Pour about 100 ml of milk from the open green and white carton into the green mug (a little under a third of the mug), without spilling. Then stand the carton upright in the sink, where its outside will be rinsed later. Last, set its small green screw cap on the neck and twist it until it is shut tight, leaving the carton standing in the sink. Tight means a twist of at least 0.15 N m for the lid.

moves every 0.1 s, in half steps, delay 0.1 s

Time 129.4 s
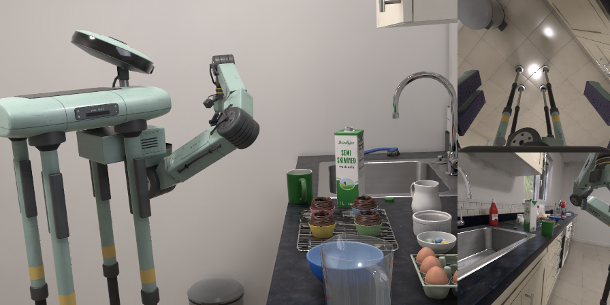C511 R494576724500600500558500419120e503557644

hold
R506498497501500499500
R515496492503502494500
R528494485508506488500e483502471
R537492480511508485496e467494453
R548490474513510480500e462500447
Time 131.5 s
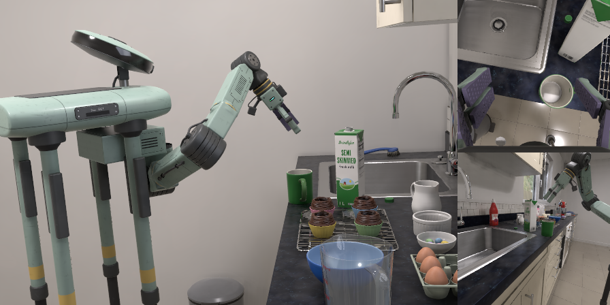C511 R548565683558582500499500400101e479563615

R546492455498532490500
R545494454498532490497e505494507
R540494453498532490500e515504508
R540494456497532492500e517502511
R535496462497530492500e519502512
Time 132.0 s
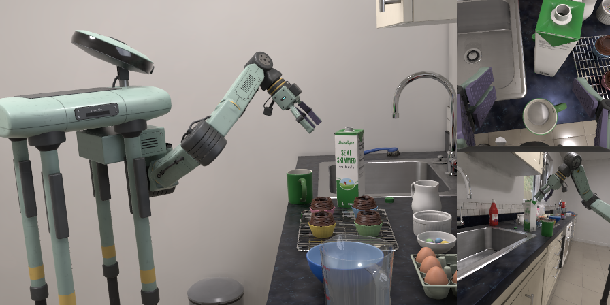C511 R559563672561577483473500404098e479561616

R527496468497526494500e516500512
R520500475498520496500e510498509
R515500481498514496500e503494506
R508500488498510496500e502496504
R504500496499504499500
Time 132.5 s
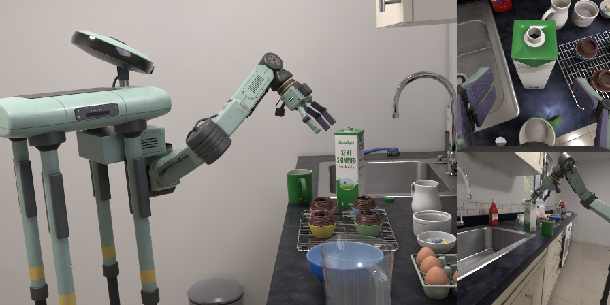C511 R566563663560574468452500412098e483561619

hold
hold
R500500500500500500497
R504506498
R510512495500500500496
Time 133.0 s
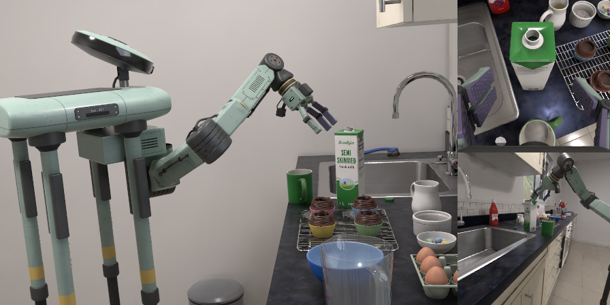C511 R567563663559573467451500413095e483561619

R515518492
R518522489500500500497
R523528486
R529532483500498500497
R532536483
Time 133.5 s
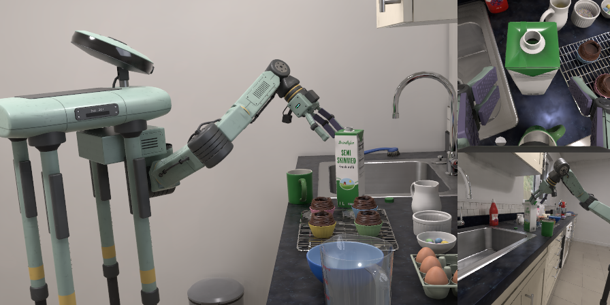C511 R571569660559573467451500413089e483563618

R530536484
R528530487
R524524489500500500497
R517520491
R514514494
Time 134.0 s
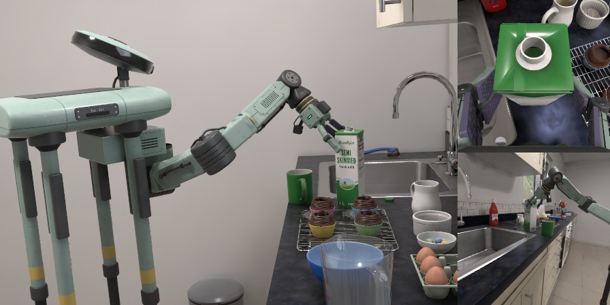C511 R579577657559574467452500413084e485568617

R507508498
hold
R500500500
R500498500500500500460
R500500500500500500460
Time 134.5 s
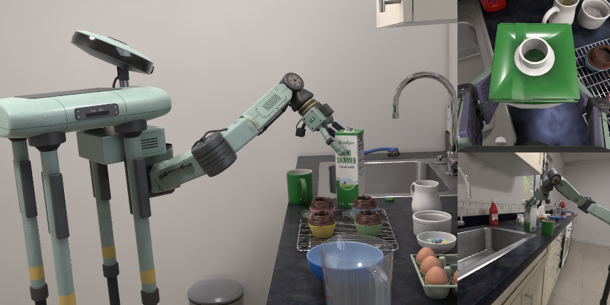C511 R580578656559573467452500412084e485569617

R500500500500500500460
R499500499500500500460
R500500500500500500460
R500500500500500500490
R500500500500500500490
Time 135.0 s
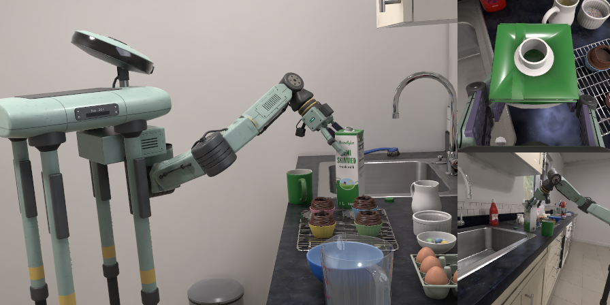C511 R580578656559573467452500412067e485569617

R500500500500500500490
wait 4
R500496500
R500492500
R499484501
R500476503
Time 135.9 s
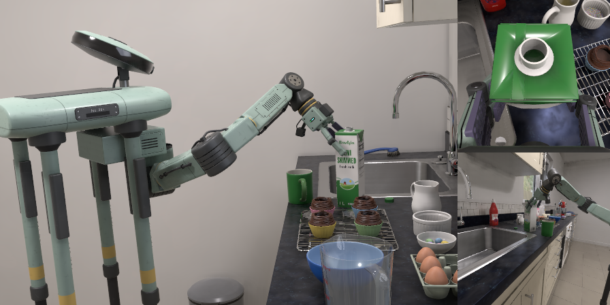C511 R580578656559574467452500412066e485569617

R500470503
R499474501
R496474502
R497478503
R497486503
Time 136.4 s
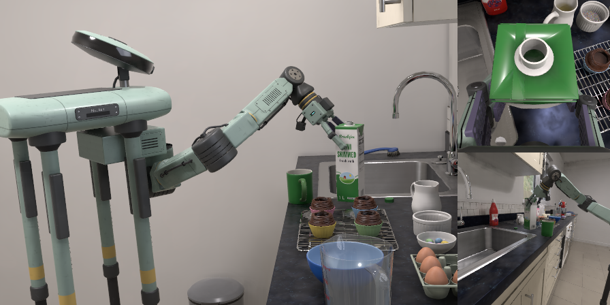C511 R580573656559574467452500412066e486566619

hold
hold
hold
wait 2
R496492507500498497500e504508498
R492492515e504508498
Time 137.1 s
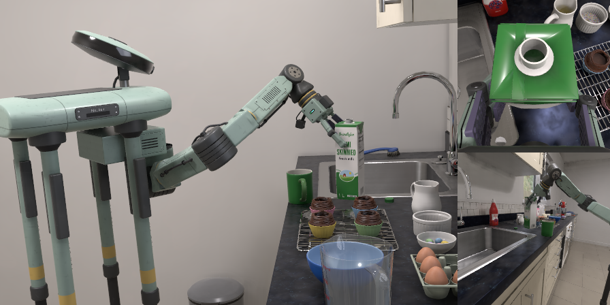C511 R580572657559574467452500412066e486566619

R488492525503496497500e503504500
R486492530506494497500e499502499
R483492539507492495500
R479494543508492494500
R475494545508490494500
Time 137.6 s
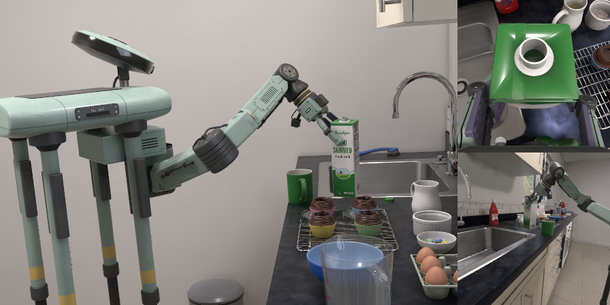C511 R578571663562574473456504410066e487567619

R474492544511490494500
R474494544514492494500
R472496542518492492500
R469498537518494492500
R468496533518494492500
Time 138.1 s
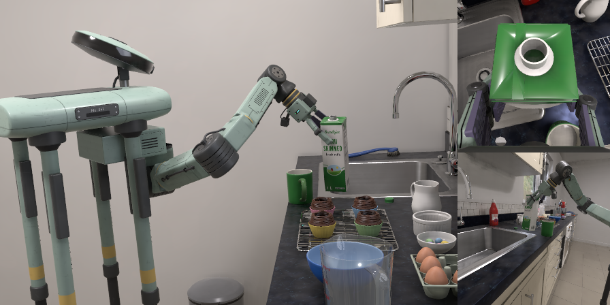C511 R571571675567573487464517408066e486571617

R467498530518494492500
R469500528518494492500
R470504524520494493500
R470506521520494493500e495542485
R471506517520496493500
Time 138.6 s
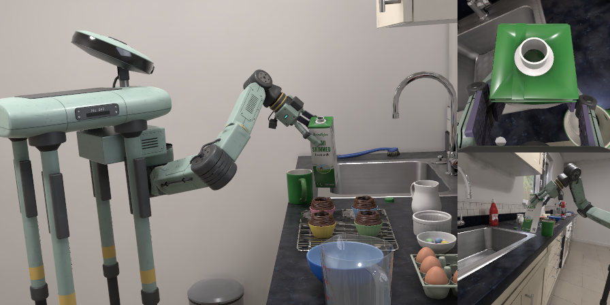C511 R564572682572570501470532410066e485578613

R470506516520496493500
R469504513521496492500
R471504511521496492500
R472506507521498492500
R472508507520498493500
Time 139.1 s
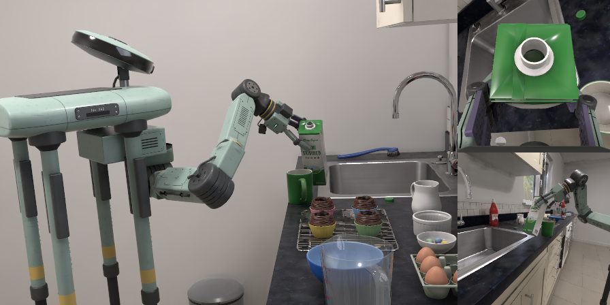C511 R556575687575563517476551417066e482590609

R473510503520496493500
R475508501521496495500
R477508498520498493500
R480506498517500494500
R484504496514500497500
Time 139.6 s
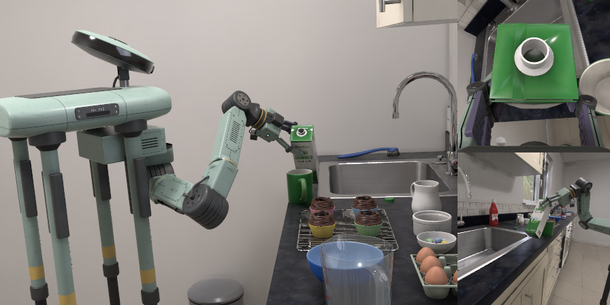C511 R550578688578556529481565426066e477603606

R489500498511498497500
hold
hold
R497496500504500498500
hold
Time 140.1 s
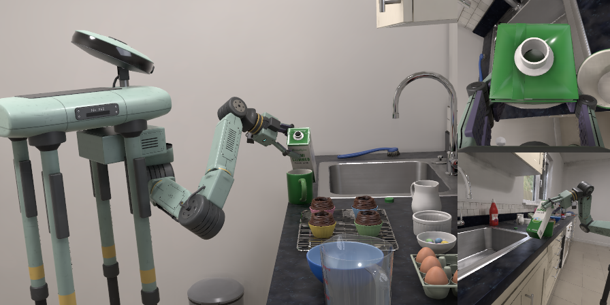C511 R547580687578553533482569430066e475608605

R500496500506500497500
R501496501507500495500
R500500503510500495500
R499504504511500497500
R499506504514500497500
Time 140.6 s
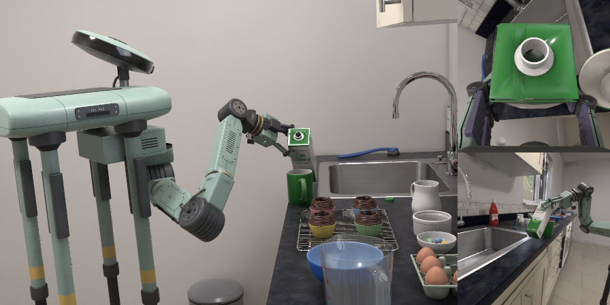C511 R548580688579551534483572432066e474610605

R499506504517500496500
R497506503518500495500
R499508504517500494500
R500508503515500495500
R499506501517500496500
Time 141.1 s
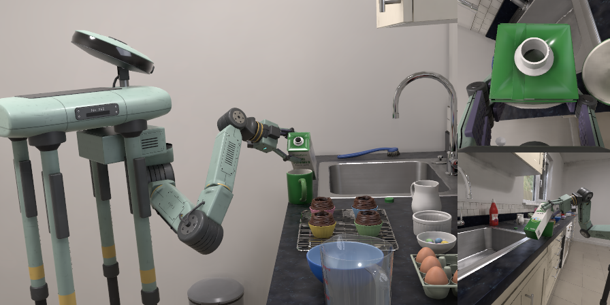C511 R548582689580545539485579441066e473620606

R499504501518500495500
R499504501517500494500
R499502501515500495500
R499500501513500495500
R499498501511500497500
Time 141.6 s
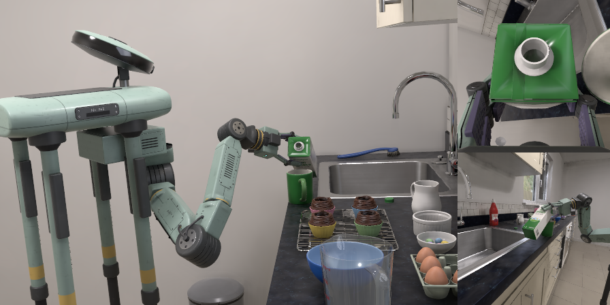C511 R548585690581537544487586451066e470630608

hold
hold
hold
hold
hold
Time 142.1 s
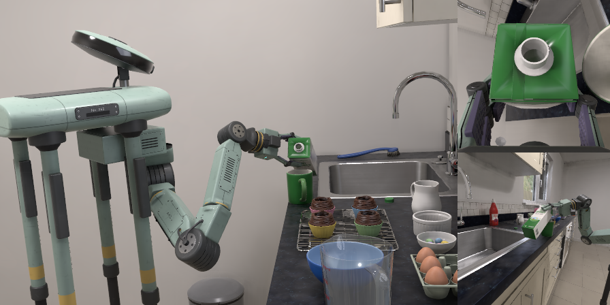C511 R548586690582535546488588454066e470632609

R497494500
hold
hold
R499496499504500496500
hold
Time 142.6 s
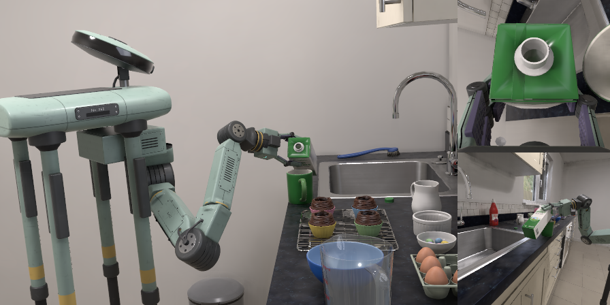C511 R548585690582535546487588454066e470632609

hold
hold
R499494499504500498500
hold
R499496501
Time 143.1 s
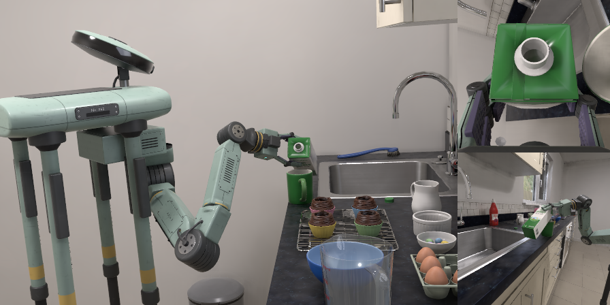C511 R548585690582535546488588454066e470632609

R499496501
hold
hold
hold
hold
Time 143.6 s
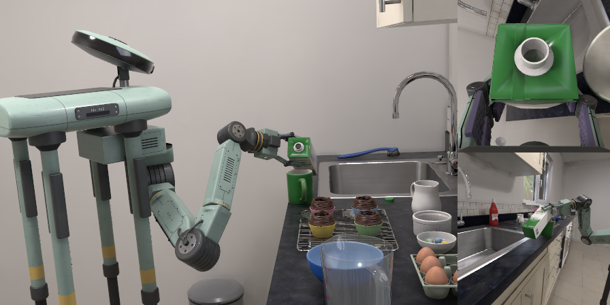C511 R548585690582535546488588454066e470632609

hold
hold
hold
hold
hold
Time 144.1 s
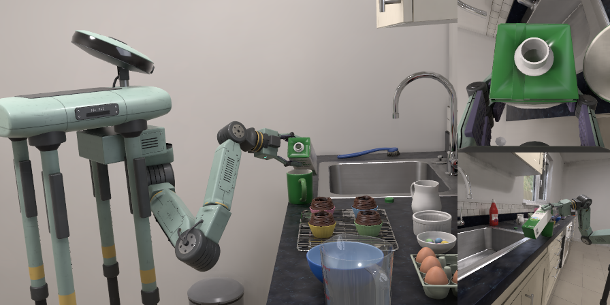C511 R548585690582535546488588454066e470632609

R499496499506500497500
R499496499508500497500
R497496500511500497500
R499496501513500495500
R499496501513500495500
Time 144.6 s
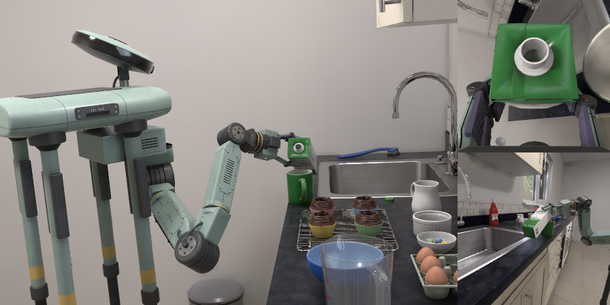C511 R548586690582533547488590457066e469634610

R500496500513500495500
R500496500513500495500
R499496501513500495500
R499496501511500497500
R497496500508500497500
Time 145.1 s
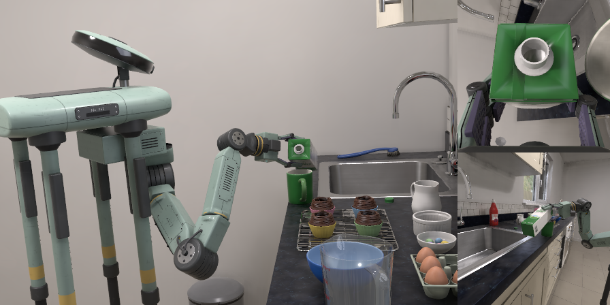C511 R548586690583527549491593464066e468640612

hold
hold
hold
R499496499506500497500
hold
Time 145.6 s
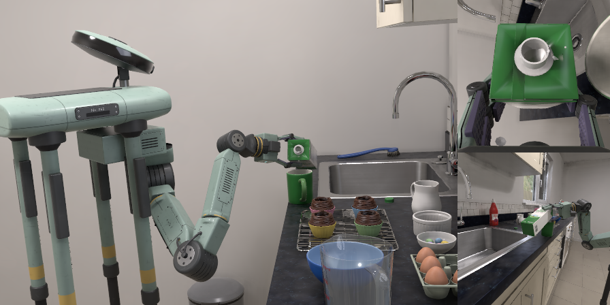C511 R548586690583526550491594466066e468641613

hold
hold
hold
hold
hold
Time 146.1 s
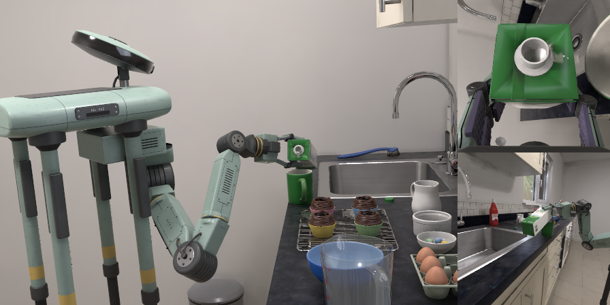C511 R548586690583525550491594467066e467642613

hold
hold
hold
hold
hold
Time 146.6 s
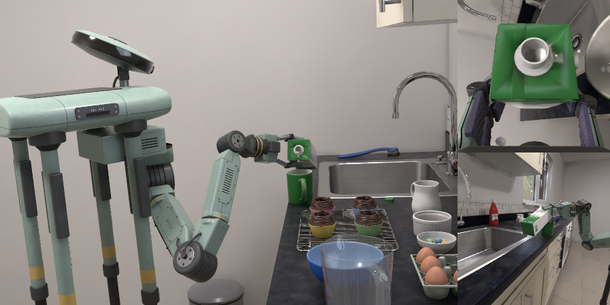C511 R548586690583525550491594467066e467642613

hold
hold
hold
hold
hold
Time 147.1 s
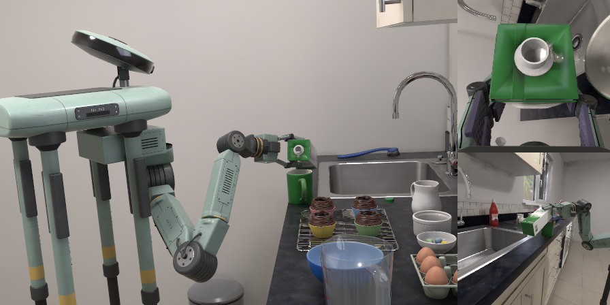C511 R548586690583525550491594467066e467642613

hold
hold
hold
hold
hold
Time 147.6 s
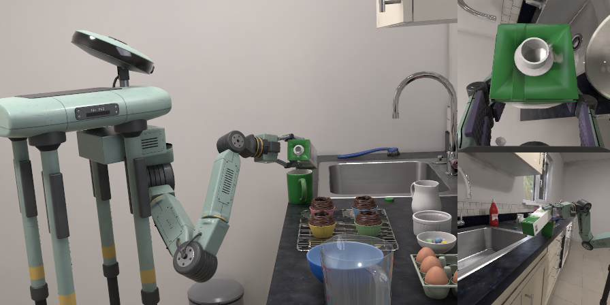C511 R548586690583525550491594467066e467642613

hold
hold
hold
hold
hold
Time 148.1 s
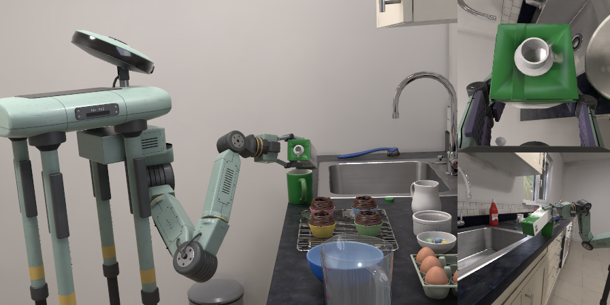C511 R548586690583525550491594467066e467642613

hold
hold
hold
hold
R500492497508500497500
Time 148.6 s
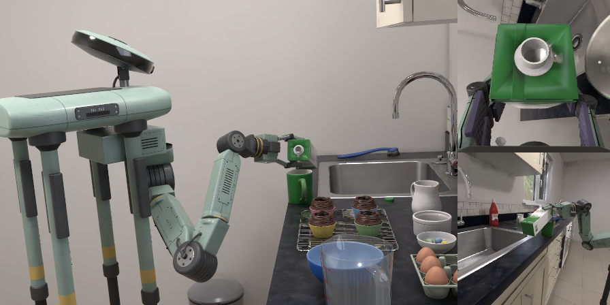C511 R548586690583525550491594467066e467642613

R500490497513500495500
R498492496515500495500
R499494499513500495500
R499496499511500497500
R499496501508500497500
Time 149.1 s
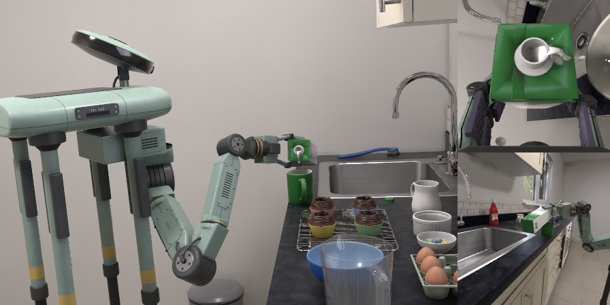C511 R548585690583521551493596473066e466646615

hold
R499496501506500497500
R499496499
hold
hold
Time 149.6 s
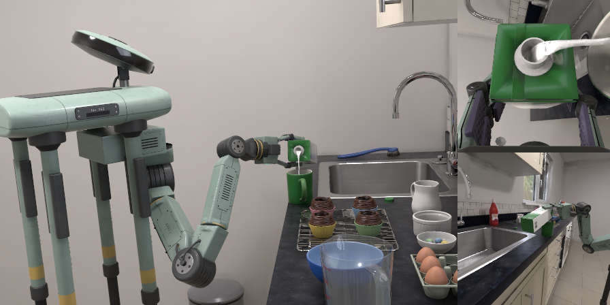C511 R548585690583519552493597476066e466647616

hold
hold
hold
hold
R499496501506500497500
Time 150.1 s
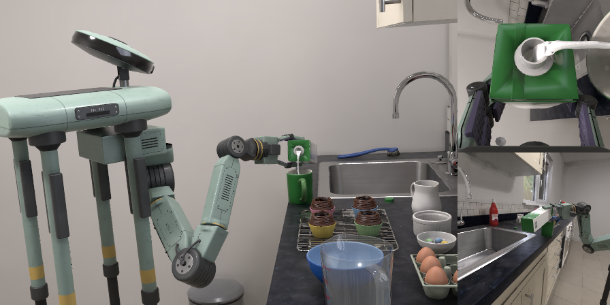C511 R548585690583519552493597475066e466647616

hold
R497496500506500497500
hold
hold
hold
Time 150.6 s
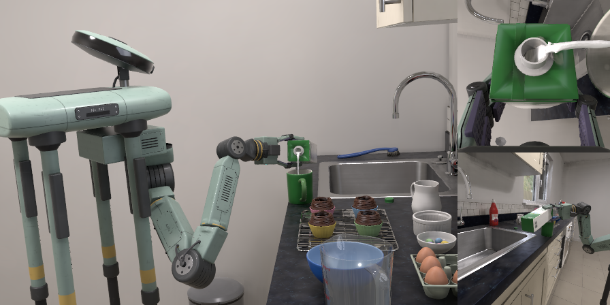C511 R548585690584518552494597476066e466648616

R500496500
hold
hold
hold
R499496499506500497500
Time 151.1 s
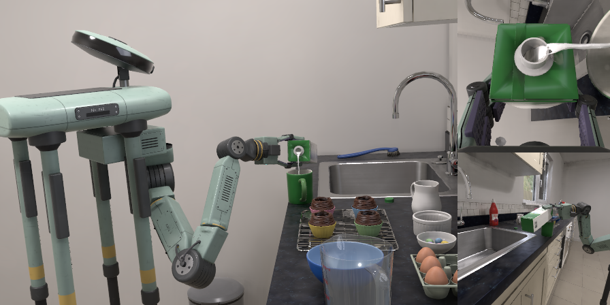C511 R548585690584518552494597476066e466648616

R499496499508500497500
hold
hold
hold
hold
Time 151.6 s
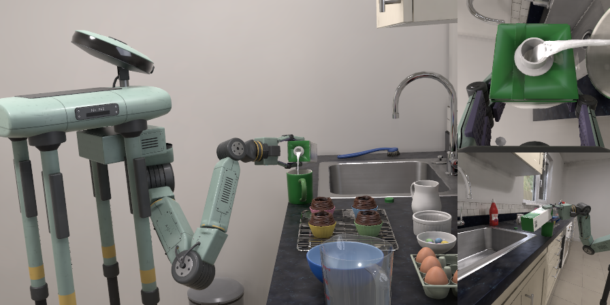C511 R548585690584517552494597478066e465649617

hold
hold
hold
R500496500506500497500
hold
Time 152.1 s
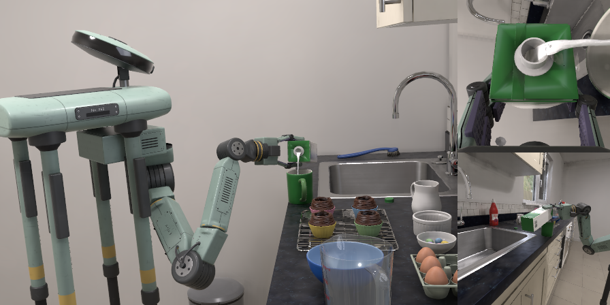C511 R548585690584517552494597478066e465649617

hold
hold
hold
hold
hold
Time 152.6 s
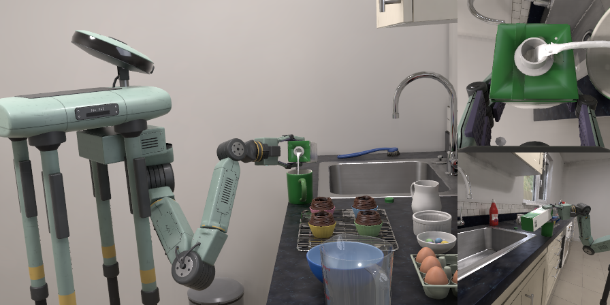C511 R548585690584516552494598479066e465650617

R499494499499500499500
R499494499494500500500
R499494499490500502500
R499496499490500502500
R499496499493500499500
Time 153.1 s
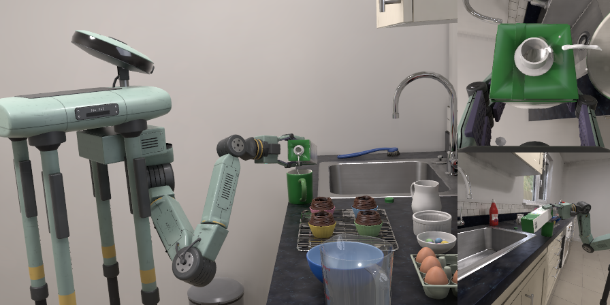C511 R548585690583521551492596473066e466645614

R499496499497500497500
R497496500501500499500
hold
R500496500
R500496500
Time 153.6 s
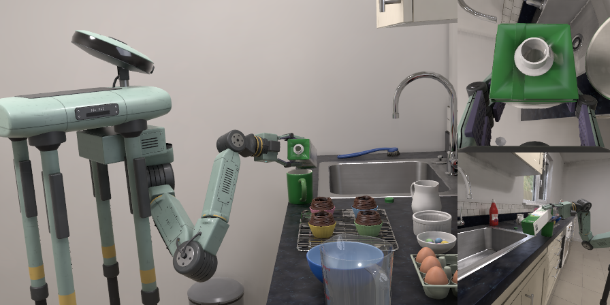C511 R548585690583525550491594467066e467641613

hold
hold
hold
hold
hold
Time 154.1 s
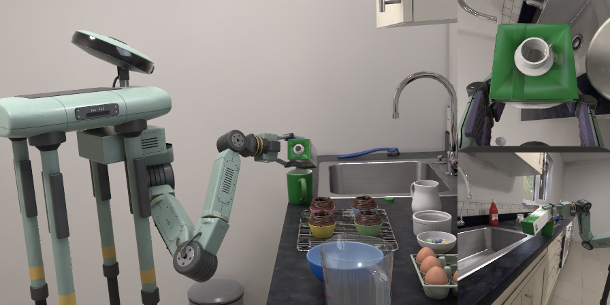C511 R548585690583525550491594467066e467641613

hold
hold
hold
hold
R499496499510500495500
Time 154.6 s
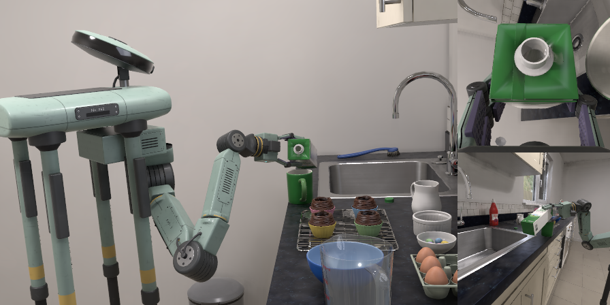C511 R548585690583525550491594467066e467641613

R499496499515500495500
R499496499518500495500
R500496500518500495500
R500496500515500495500
R500498500511500497500
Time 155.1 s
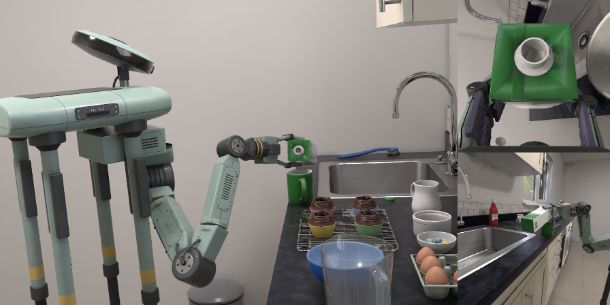C511 R548585690583519552493597475066e466648616

R499496499
hold
hold
hold
hold
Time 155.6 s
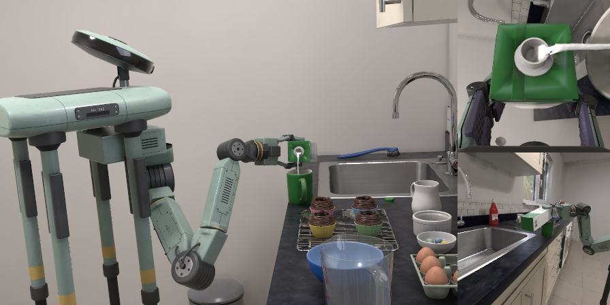C511 R548585690584516552494598479066e465650617

R497496500506500497500
hold
R500496500506500497500
hold
hold
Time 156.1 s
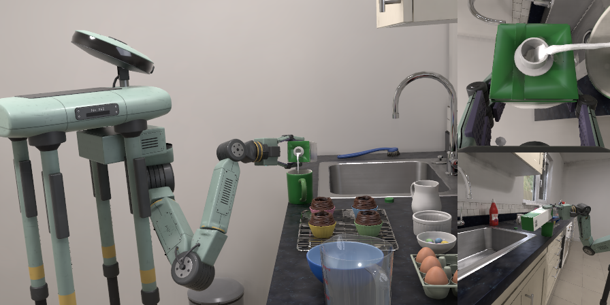C511 R548585690584516553494598480066e465650618

hold
hold
hold
R497496500506500497500
hold
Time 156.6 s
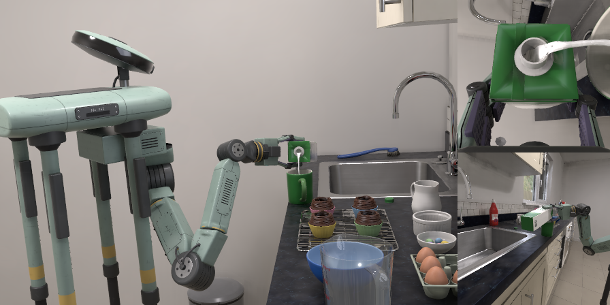C511 R548585690584515553494598480066e465650618

hold
hold
hold
hold
hold
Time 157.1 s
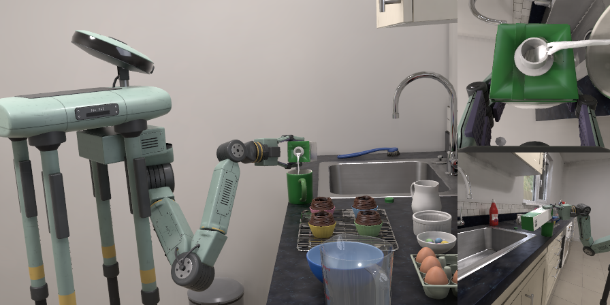C511 R548585690584515553495598481066e465651618

R499496499506500497500
hold
hold
hold
hold
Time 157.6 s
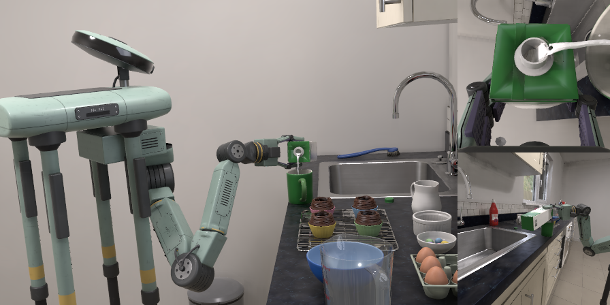C511 R548585690584514553495598481066e464652618

hold
hold
hold
hold
hold
